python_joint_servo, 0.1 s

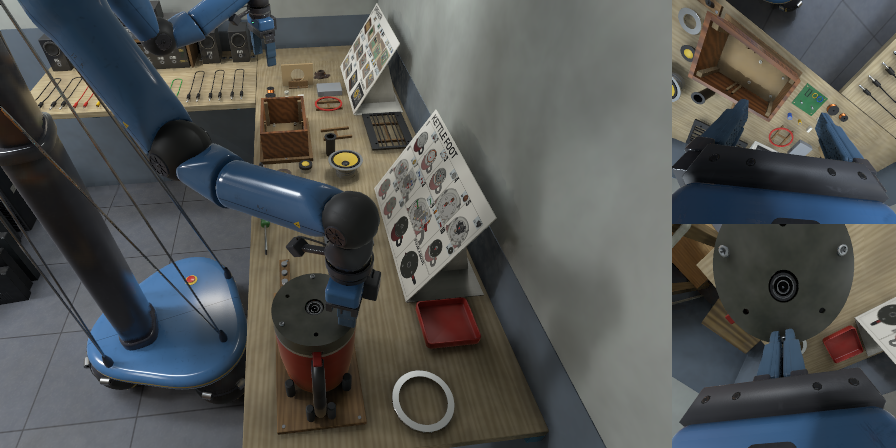R joints 55 33 66 0 -99 -18, 395 -664 236, 1 0 -100, 61 80 0, 7. L joints 12 18 97 0 -114 -3, 521 309 270, 0 0 -100, -16 99 0, 94. Torso joints 827. Base. Camera 229 -1019 841, 27 66 -70, 93 -38 0
right.servo_j([0.960, 0.571, 1.158, 0.003, -1.724, -0.309])
right.gripper.move(0.007)
left.servo_j([0.209, 0.309, 1.686, 0.000, -1.996, -0.049])
left.gripper.move(0.094)
torso.move(0.827)
base.move(0.000, 0.000, 0.000)

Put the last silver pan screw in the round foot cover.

right.servo_j([0.958, 0.575, 1.147, -0.003, -1.725, 0.199])
right.gripper.move(0.000)
